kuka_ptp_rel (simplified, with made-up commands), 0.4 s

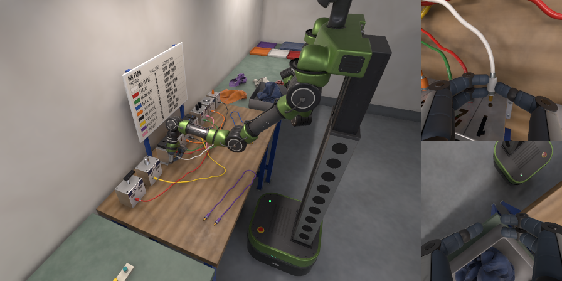R joints 61 -7 128 -41 -105 -136, 161 -522 102, -14 10 -99, 57 82 0, 27, tips 0 -22 129, 12 21 131, -12 21 130. L joints 3 34 64 -25 -95 -99, 667 261 44, -2 -26 -97, 5 96 -26, 7, tips 0 12 128, 12 -12 130, -12 -12 130. Torso joints 633. Base. Camera 56 1094 969, 34 -71 -62, -91 -41 -3

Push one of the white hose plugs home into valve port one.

R: GRIP(27.3)
L: PTP_REL {A1 -0.13, A2 2.15, A3 -4.64, A4 0.34, A5 2.22, A6 2.33}
L: GRIP(0.0)
